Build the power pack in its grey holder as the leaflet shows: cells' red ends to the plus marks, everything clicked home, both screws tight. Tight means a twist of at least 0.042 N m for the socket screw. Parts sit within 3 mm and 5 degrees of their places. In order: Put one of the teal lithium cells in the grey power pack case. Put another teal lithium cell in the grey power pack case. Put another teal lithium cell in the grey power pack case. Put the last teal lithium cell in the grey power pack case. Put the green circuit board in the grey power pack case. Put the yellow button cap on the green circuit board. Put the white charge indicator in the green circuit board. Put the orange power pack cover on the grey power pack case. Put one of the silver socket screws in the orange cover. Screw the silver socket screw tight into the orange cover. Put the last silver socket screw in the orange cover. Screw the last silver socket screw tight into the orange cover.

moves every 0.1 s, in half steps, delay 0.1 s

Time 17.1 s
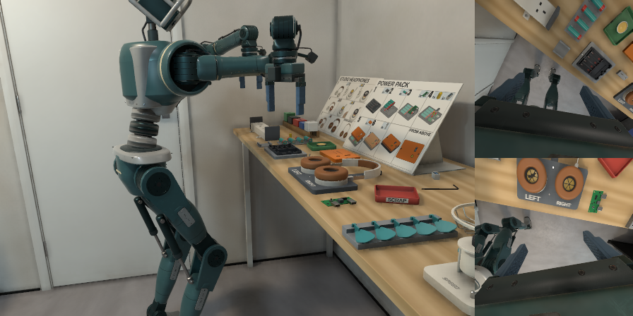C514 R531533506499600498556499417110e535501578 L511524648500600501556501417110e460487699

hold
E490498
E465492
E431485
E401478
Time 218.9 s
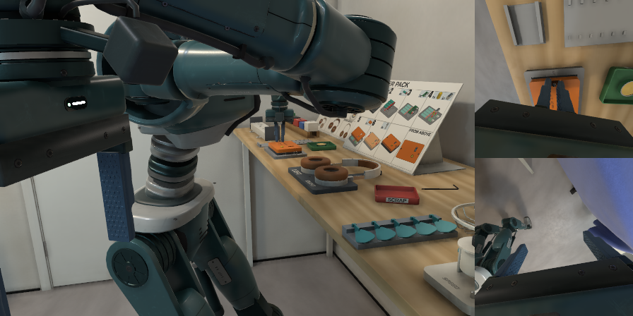C514 R471533307498600499474499403110e529501350 L538577625498600500600502492012e493481583

hold
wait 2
L500500500500500500496
hold
L500500500500500500496
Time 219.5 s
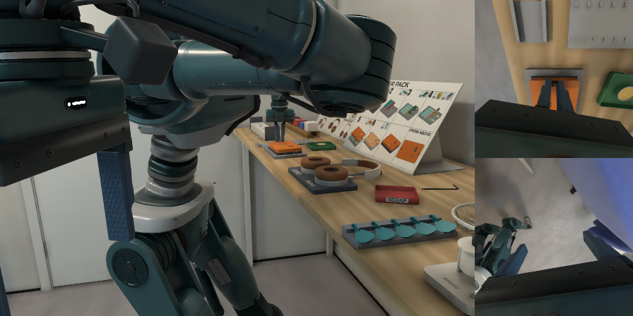C514 R471533307498600499474499403110e529501350 L538577625498600500600502495012e494481583

L500500500500502500497
hold
hold
L500500500500500500504
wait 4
L500500500500514500500
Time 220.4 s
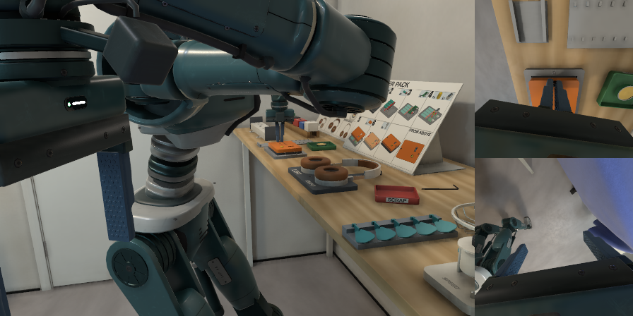C514 R471533307498600499474499403110e529501350 L538577625498600500600502494005e494481583

L500500500500546500500
L500500500500572500500
L500500500500580500500
L498500499498582499500
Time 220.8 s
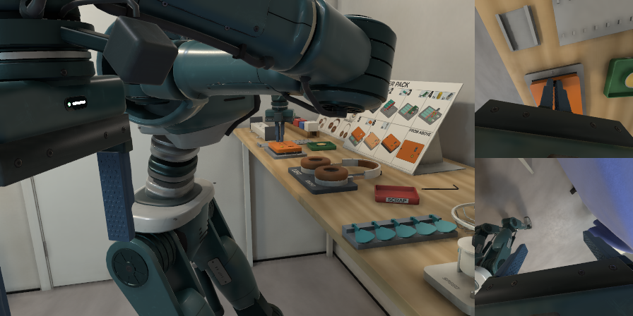C514 R471533307498600499474499403110e529501350 L538577625498600500594502466005e492482583

L498500499498582499500
L498500499500582500500
L498500499500582500500
L500500500500582500500
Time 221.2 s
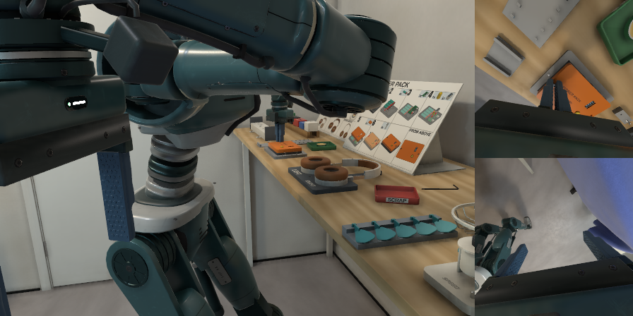C514 R471533307498600499474499403110e529501350 L538577626499600500565501424005e490484583

L500500500499582502500
L500500500500582500500
L500500500498582499500
L499500502498582499500
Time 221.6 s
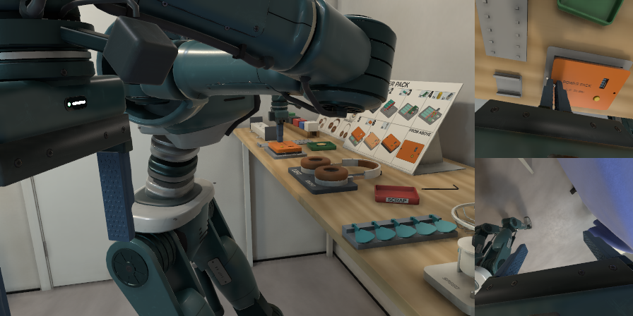C514 R471533307498600499474499403110e529501350 L538577626499600501504501400005e489486583

L497500501500582500500
L498500499500582500500
L498500499500582500500
L500500500500584500500
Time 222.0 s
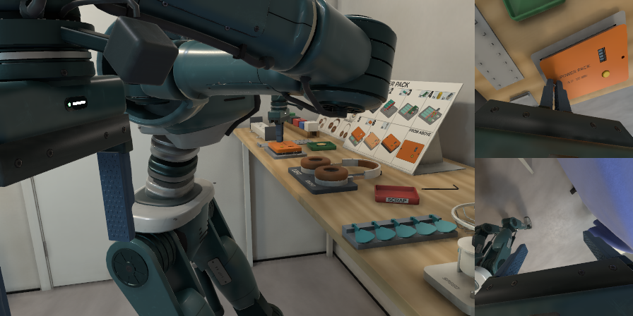C514 R471533307498600499474499403110e529501350 L539577626500600501448501415005e487488583

L500500500500582500500
L500500500500582500500
L500500500500582500500
L499500502500582500500
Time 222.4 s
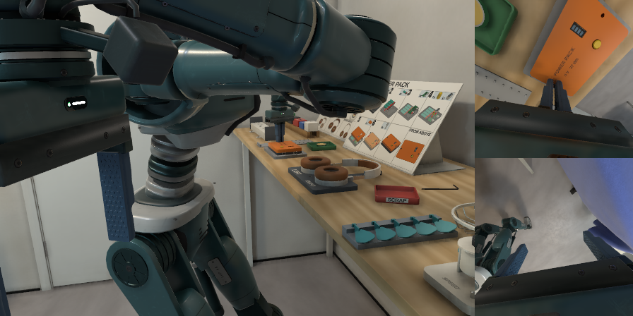C514 R471533307498600499474499403110e529501350 L539577626500600500409500459005e486490583

L499500502500582500500
L500500500500490500500
hold
hold
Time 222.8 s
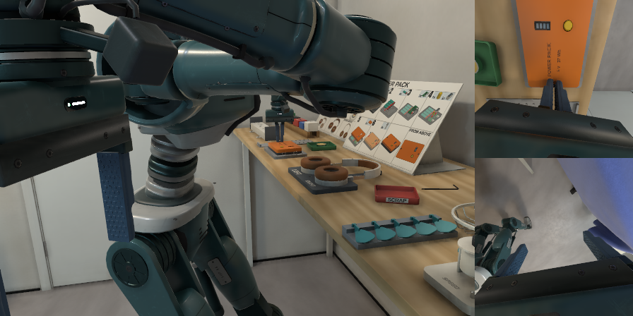C514 R471533307498600499474499403110e529501350 L539577626500600500400500494005e485491583

hold
hold
L500500500500500500515
L500500500500500500507
hold
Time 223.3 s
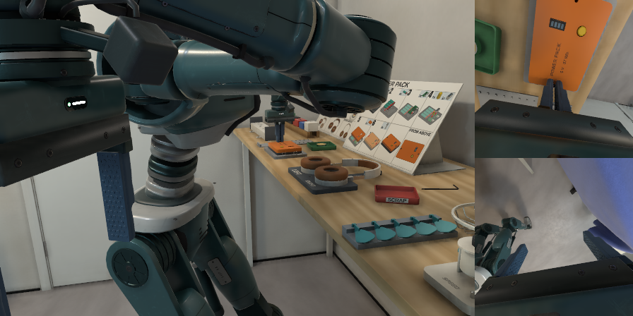C514 R471533307498600499474499403110e529501350 L539577626500600500402500482008e485490584

hold
hold
L500500500500478500500
L500500500500436500500
L500500500500400500500
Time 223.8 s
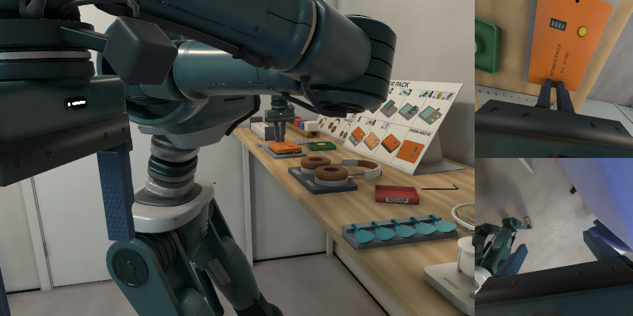C514 R471533307498600499474499403110e529501350 L539577626500600500402500481012e485490583

L502500501502384501500
L500500500502384501500
L500500500500404500500
L500500500500448500500
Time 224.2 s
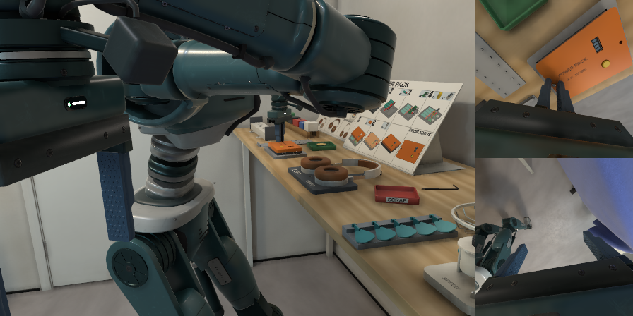C514 R471533307498600499474499403110e529501350 L539577626500600501446501416012e487488583

hold
hold
hold
hold
L500500500500500500496
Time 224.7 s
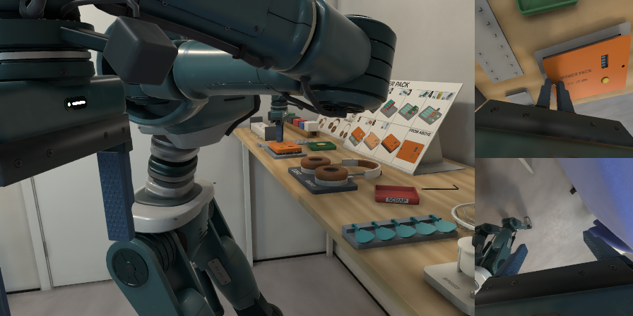C514 R471533307498600499474499403110e529501350 L539577626499600501467501406012e488487583

hold
L500500500500500500496
L499500502500500500497
hold
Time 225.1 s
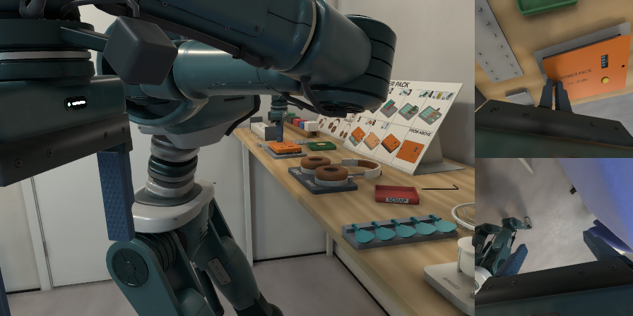C514 R471533307498600499474499403110e529501350 L539577626499600501466501406006e488487583

hold
hold
hold
L500500500500500500504
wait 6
L500500500500504500500
L500500500500512500500
L500500500500520500500
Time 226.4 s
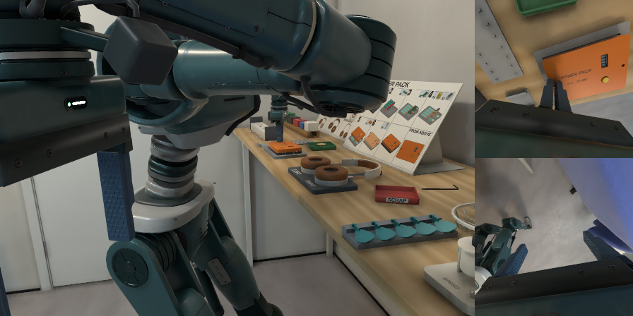C514 R471533307498600499474499403110e529501350 L539577626500600501465501406005e488487583

L500500500500524500500
L500500500500522500500
L500500500500522500500
L500500500500522500500
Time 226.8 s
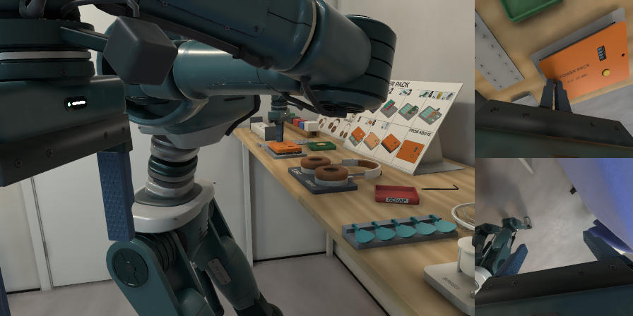C514 R471533307498600499474499403110e529501350 L539577626500600501450501413005e487487583

L500500500500522500500
L500500500500522500500
L500500500500524500500
L500500500500524500500
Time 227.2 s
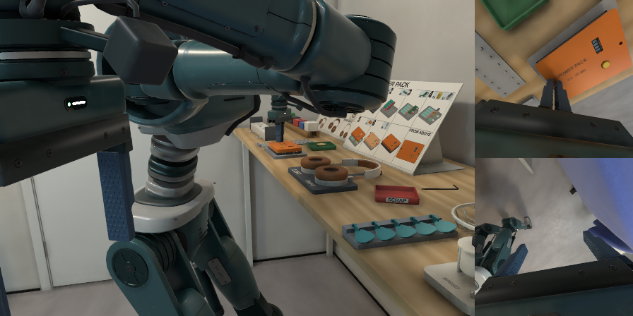C514 R471533307498600499474499403110e529501350 L539577626500600501437501422005e487488583

L500500500500522500500
L500500500500522500500
L500500500500522500500
L500500500498522499500
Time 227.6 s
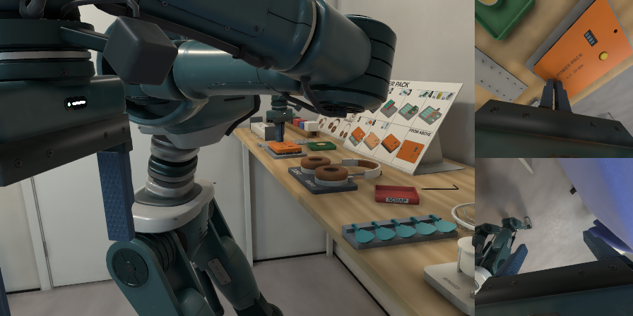C514 R471533307498600499474499403110e529501350 L539577626500600501425501434005e487488583

L500500500498522499500
L500500500500522500500
L500500500500522500500
L500500500500522500500
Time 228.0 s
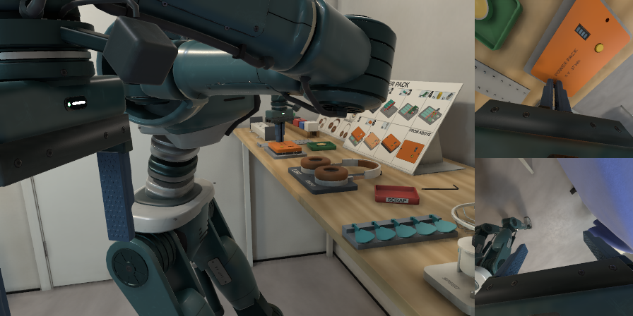C514 R471533307498600499474499403110e529501350 L539577626500600500415500447005e486489583

L500500500500522500500
L500500500500522500500
L500500500500522500500
L500500500500522500500
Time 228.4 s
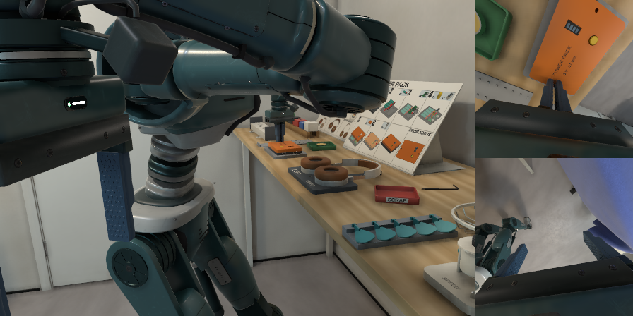C514 R471533307498600499474499403110e529501350 L539577626500600500408500461005e486489583

L500500500500524500500
L500500500500518500500
L500500500500510500500
hold
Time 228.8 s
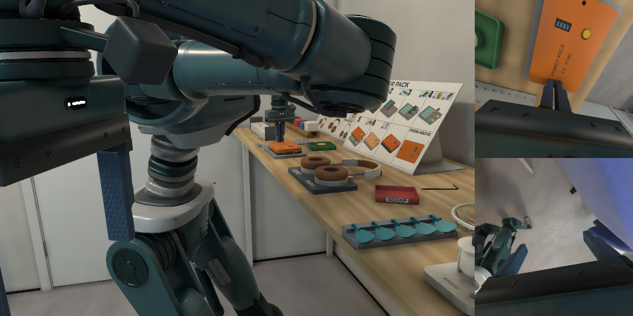C514 R471533307498600499474499403110e529501350 L539577626500600500403500475005e486490583

hold
L500500500500500500514
L500500500500500500507
hold
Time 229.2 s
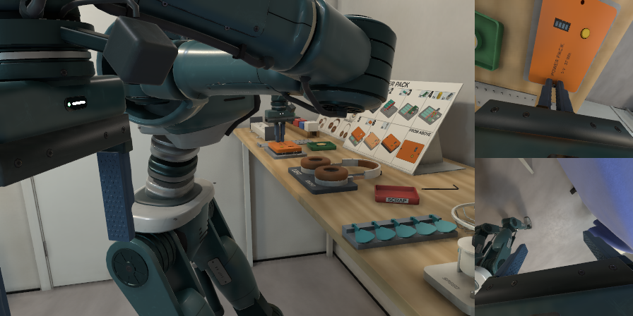C514 R471533307498600499474499403110e529501350 L539577626500600500403500476010e486490583

hold
hold
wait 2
L500500500500478500500
L500500500500436500500
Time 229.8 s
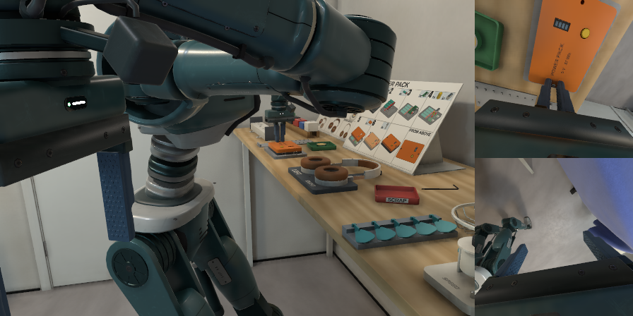C514 R471533307498600499474499403110e529501350 L539577626500600500403500474012e486490583

L500500500500400500500
L500500500502386501500
L500500500502382501500
L500500500500382500500
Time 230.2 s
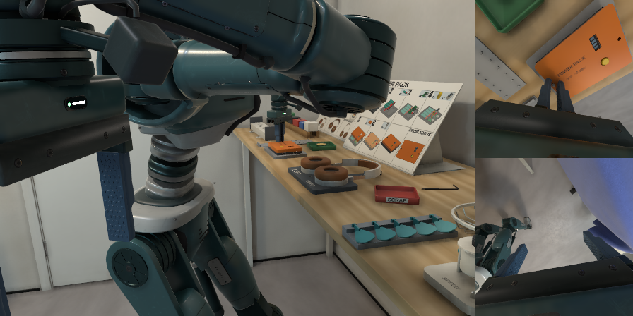C514 R471533307498600499474499403110e529501350 L539577626500600501434501424012e487488583

L500500500500384500500
L499500502500384500500
L500500500502382501500
L500500500502382501500
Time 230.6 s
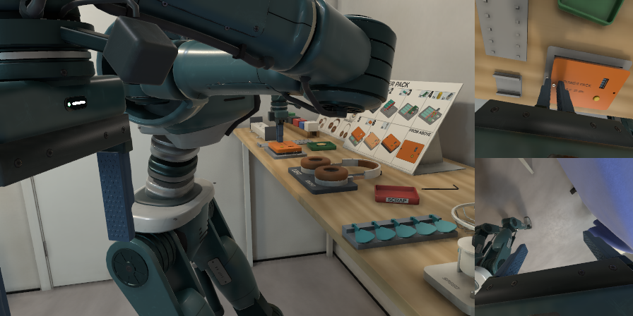C514 R471533307498600499474499403110e529501350 L538577626499600501522501403012e489485583

L500500500500404500500
L499500502500448500500
L500500500500484500500
hold
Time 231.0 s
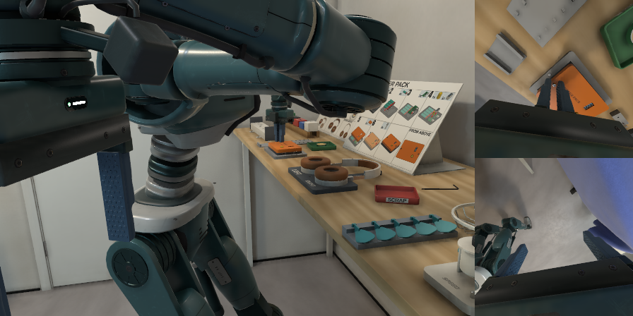C514 R471533307498600499474499403110e529501350 L537577626498600501570502429012e491483583

hold
hold
L500500500500500500496
hold
hold
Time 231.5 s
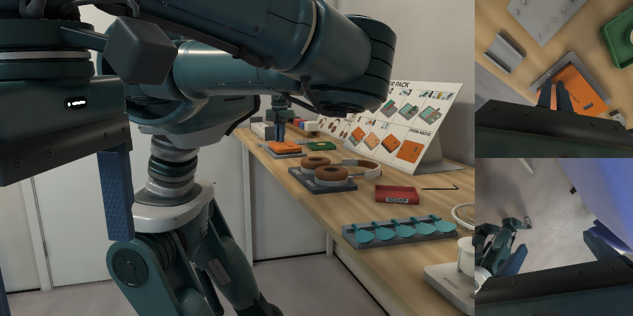C514 R471533307498600499474499403110e529501350 L538577626498600501570502429007e491483583

L500500500500500500497
hold
hold
hold
hold
L500500500500500500504
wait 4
L500500500500514500500
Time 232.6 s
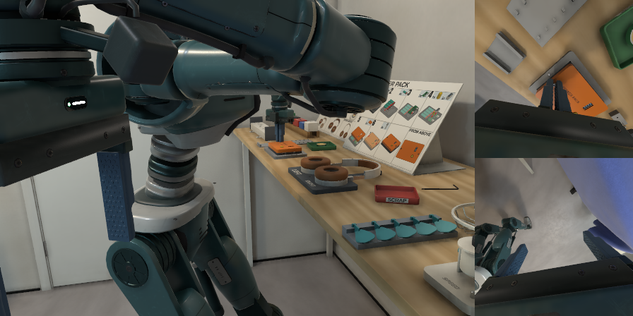C514 R471533307498600499474499403110e529501350 L538577626498600501570502429005e491483583

L500500500500544500500
L500500500500566500500
L500500500500576500500
L500500500498576499500
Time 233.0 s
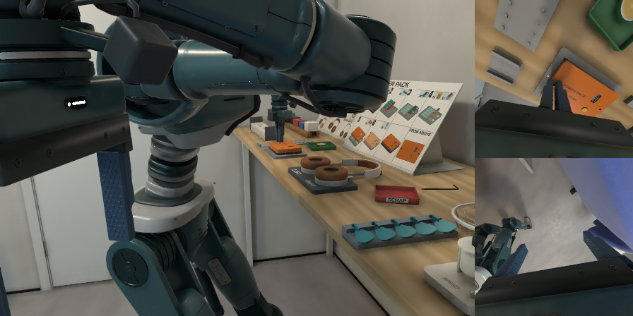C514 R471533307498600499474499403110e529501350 L538577626499600501543502410005e490484583

L500500500498576499500
L500500500500576500500
L500500500500576500500
L500500500500576500500
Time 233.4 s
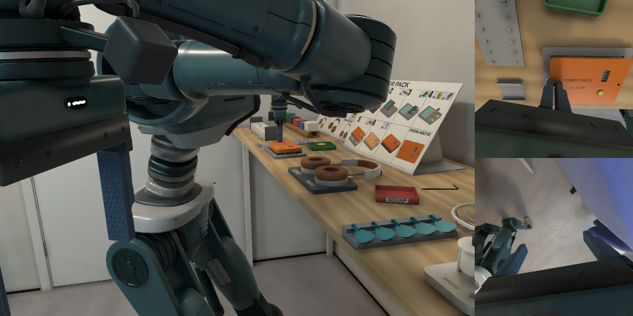C514 R471533307498600499474499403110e529501350 L538577626499600501489501401005e489486583

L500500500500576500500
L500500500500576500500
L500500500498578499500
L500500500498576499500
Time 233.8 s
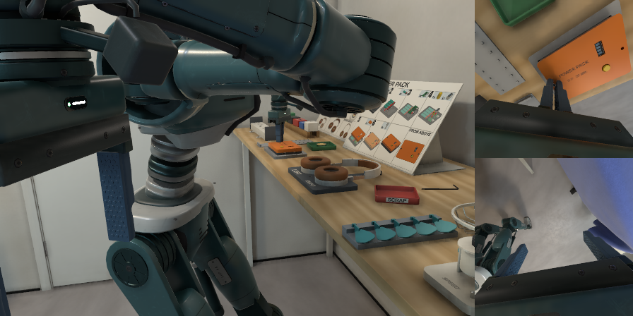C514 R471533307498600499474499403110e529501350 L539577626500600501445501417005e487487583

L500500500500576500500
L500500500500576500500
L500500500500564500500
L500500500500534500500
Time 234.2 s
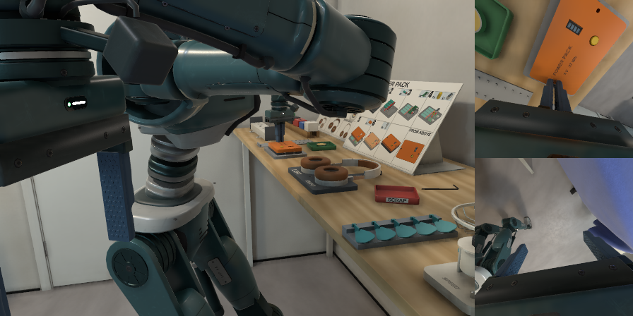C514 R471533307498600499474499403110e529501350 L539577626500600500407500464005e486489583

L500500500500510500500
hold
hold
L500500500500500500514
L500500500500500500507
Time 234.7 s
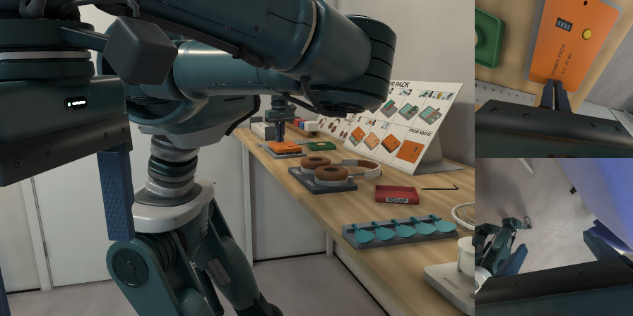C514 R471533307498600499474499403110e529501350 L539577626500600500404500472005e486490584

hold
hold
hold
hold
L500500500500478500500
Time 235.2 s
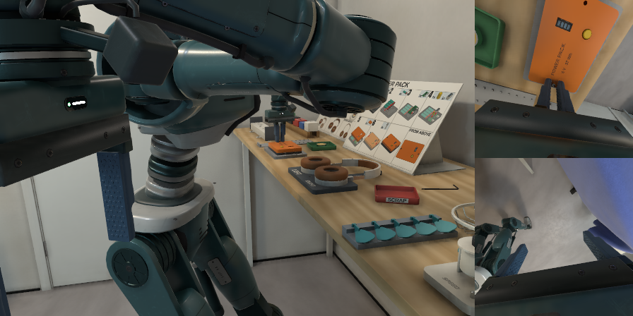C514 R471533307498600499474499403110e529501350 L539577626500600500404500473012e486490584

L500500500500430500500
L500500500502392501500
L500500500502376501500
L500500500500374500500
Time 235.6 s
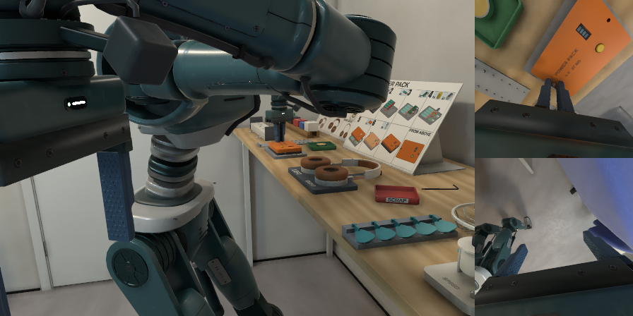C514 R471533307498600499474499403110e529501350 L539577626500600501424500435012e487488583

L500500500500376500500
L502500501500374500500
L502500501502374501500
L500500500502374501500
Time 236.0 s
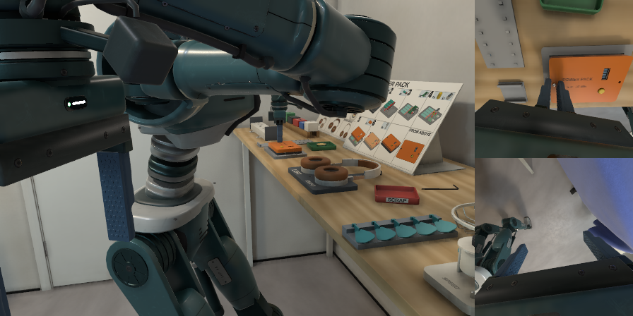C514 R471533307498600499474499403110e529501350 L538577626499600501504501400012e489485583

L499500497500374500500
L500500500500376500500
L500500500500376500500
L500500500502374501500
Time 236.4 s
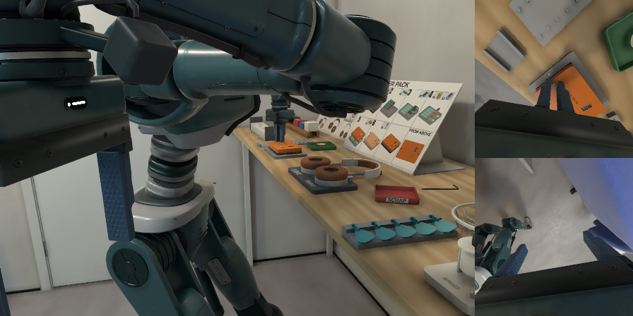C514 R471533307498600499474499403110e529501350 L538577626498600500580502440012e492482583

L501500498502374501500
L500500500500398500500
L500500500500444500500
hold
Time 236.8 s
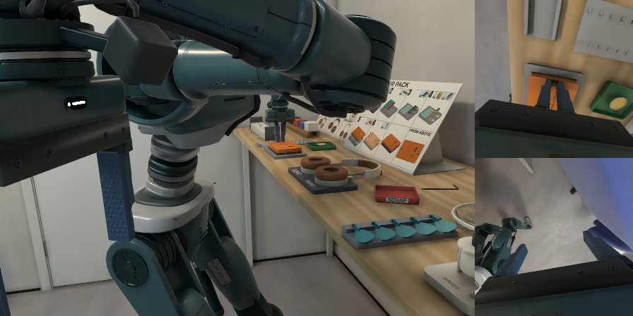C514 R471533307498600499474499403110e529501350 L538577625498600499598502520012e495480582

hold
hold
hold
L499500502500500500496
hold
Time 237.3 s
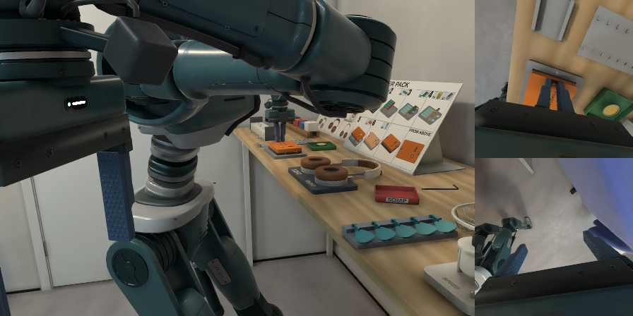C514 R471533307498600499474499403110e529501350 L538577625498600499596502528012e496479582

L500500500500500500497
hold
hold
hold
L500500500500500500497
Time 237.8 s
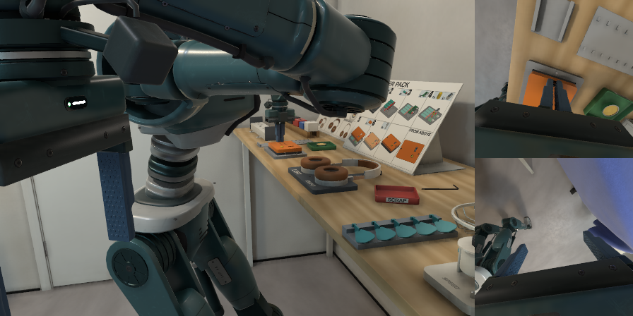C514 R471533307498600499474499403110e529501350 L538577625498600499596502528005e496479582

L500500500500500500504
hold
hold
hold
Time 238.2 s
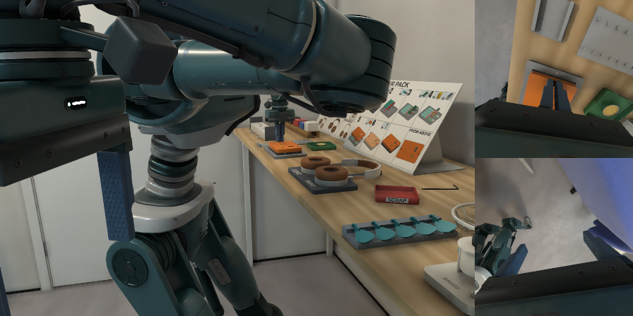C514 R471533307498600499474499403110e529501350 L538577625498600499596502528005e496479582

hold
L500500500500516500500
L500500500500546500500
L500500500500572500500
L500500500498582499500
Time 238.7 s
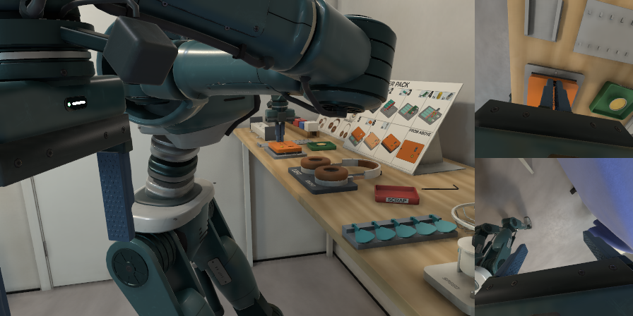C514 R471533307498600499474499403110e529501350 L538577625498600500599502514005e495480583

L500500500498582499500
L500500500500584500500
L501500498500584500500
L501500498500584500500
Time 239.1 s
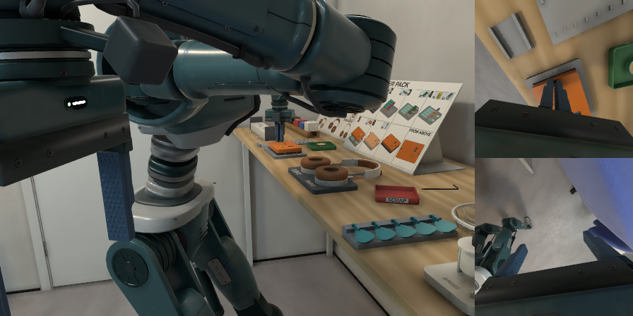C514 R471533307498600499474499403110e529501350 L538577626498600501586502450005e493482583

L500500500498582499500
L500500500498582499500
L498500499500582500500
L498500499500584500500
